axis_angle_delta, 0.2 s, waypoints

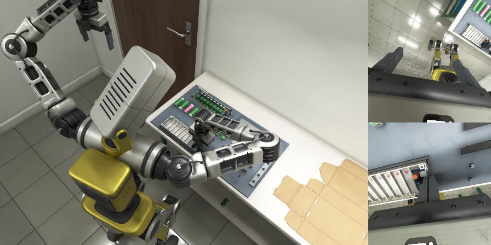R 335 -186 35, 0 0 -100, -27 -96 0, 1. L 343 283 449, 0 0 -100, 0 -100 0, 110. Base. Camera -281 -384 1076, 54 25 -80, 44 -90 2

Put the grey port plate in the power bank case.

right position: 0.0 0.0 -0.3; rotation: 0.29 0.78 -0.56 0.1; gripper: 0.0
left position: 0.1 0.0 0.0
base: 0.0 0.0 0.0
